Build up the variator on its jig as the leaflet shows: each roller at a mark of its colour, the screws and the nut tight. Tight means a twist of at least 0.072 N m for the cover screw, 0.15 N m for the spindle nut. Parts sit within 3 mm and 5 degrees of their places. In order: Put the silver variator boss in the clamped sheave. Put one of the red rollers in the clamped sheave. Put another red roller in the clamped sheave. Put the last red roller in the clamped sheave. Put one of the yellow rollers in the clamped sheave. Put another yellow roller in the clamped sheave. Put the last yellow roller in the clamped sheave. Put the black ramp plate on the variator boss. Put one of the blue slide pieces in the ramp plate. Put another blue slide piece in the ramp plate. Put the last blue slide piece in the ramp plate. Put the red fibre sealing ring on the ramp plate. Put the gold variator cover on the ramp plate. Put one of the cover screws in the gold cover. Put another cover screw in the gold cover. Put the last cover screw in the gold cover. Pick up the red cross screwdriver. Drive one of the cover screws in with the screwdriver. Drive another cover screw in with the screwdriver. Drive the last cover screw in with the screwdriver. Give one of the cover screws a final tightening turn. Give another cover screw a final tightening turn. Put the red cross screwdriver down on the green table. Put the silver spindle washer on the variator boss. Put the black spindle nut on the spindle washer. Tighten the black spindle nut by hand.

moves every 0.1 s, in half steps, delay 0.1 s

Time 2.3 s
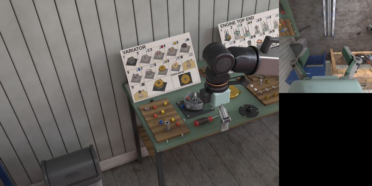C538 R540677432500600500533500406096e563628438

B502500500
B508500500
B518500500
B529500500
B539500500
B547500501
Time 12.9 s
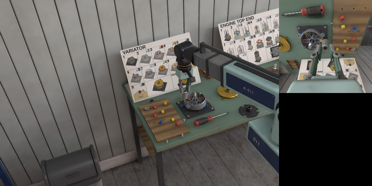C538 R531744562500600499406499467023e545685541

R561502544
R536504525
R517504512502500499500
hold
hold
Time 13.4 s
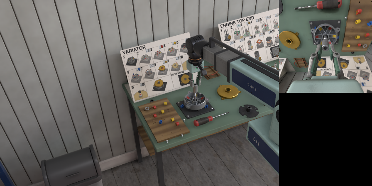C538 R544744570500600500406500467023e555685548

hold
R500500500
R500504500
R500510500
R500516500
R500524500
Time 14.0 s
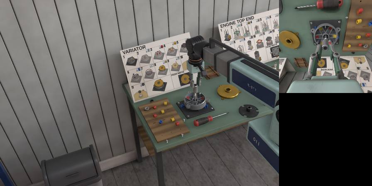C538 R544745570500600500406500467023e555686548

R500534500
R503552501
R503564501
R503574501
R503574501
